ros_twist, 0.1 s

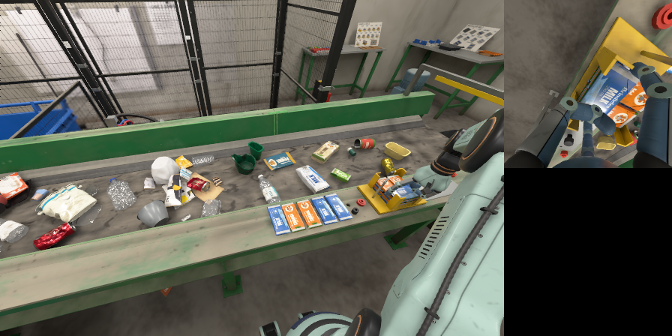R 312 -491 70, 0 0 -100, 100 1 0, 103, tips 0 27 98, 65 37 146, -67 38 146. Base. Camera 51 192 639, 69 -16 -71, -22 -97 0

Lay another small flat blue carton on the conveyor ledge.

twist: {linear: {x: 0.041, y: 0.001, z: 0.030}, angular: {x: 0.00, y: 0.00, z: 0.00}}
gripper: {position: 0.089}
thumb: {thumb_x: 0.000, thumb_y: -0.012, thumb_z: -0.011}
index: {index_x: 0.000, index_y: 0.000, index_z: 0.000}
middle: {middle_x: 0.000, middle_y: 0.000, middle_z: 0.000}
cmd_vel: {linear: {x: 0.000, y: 0.000}, angular: {z: 0.00}}
